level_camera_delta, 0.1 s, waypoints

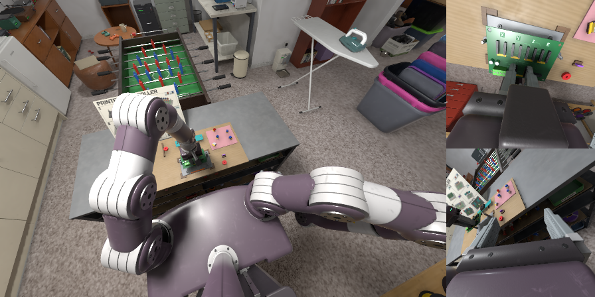R 221 660 247, -32 43 84, 89 43 12, 94. L -152 709 345, 0 100 -1, 94 0 34, 22. Base. Camera 805, 0 86 51, 100 0 0

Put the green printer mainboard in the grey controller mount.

R500500500 L499510500501499500478 B500500500
